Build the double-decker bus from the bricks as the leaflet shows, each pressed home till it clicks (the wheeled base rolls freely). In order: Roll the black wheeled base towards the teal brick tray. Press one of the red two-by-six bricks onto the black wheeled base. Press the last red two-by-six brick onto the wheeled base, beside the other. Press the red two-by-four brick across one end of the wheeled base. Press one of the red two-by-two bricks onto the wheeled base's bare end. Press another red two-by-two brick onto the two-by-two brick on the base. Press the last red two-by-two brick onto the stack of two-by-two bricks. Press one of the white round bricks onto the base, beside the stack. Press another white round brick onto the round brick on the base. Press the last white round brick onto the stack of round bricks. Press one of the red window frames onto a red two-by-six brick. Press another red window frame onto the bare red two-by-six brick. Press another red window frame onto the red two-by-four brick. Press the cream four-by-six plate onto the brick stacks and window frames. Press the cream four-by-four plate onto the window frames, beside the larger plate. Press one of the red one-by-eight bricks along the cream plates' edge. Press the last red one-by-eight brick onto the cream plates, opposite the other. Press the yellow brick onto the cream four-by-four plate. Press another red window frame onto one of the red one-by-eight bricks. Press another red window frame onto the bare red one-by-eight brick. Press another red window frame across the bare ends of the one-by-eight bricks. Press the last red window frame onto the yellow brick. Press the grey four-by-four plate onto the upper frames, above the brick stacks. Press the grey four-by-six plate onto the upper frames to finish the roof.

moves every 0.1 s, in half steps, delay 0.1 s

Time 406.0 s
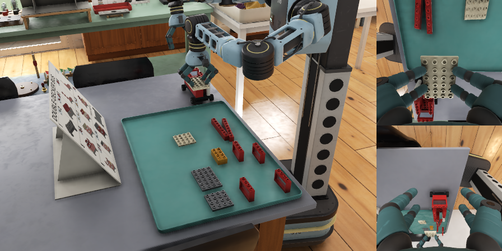C531 R491646668511594469595499530080t519452631i519548631m481548631r481452631e547608728 L507651581501600500405501468041t519529614i519471614m481471614r481529614e549604517

L514492634502502501500
L516502630
L513522607
L508540578
L505548542
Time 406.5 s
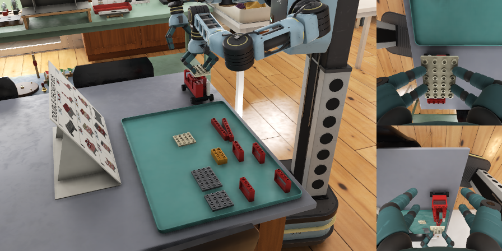C531 R491646669511594469595499530080t519452631i519548631m481548631r481452631e547608728 L509650607501600500405501469041t519529614i519471614m481471614r481529614e538605536

L503546517
L503532503
hold
hold
hold
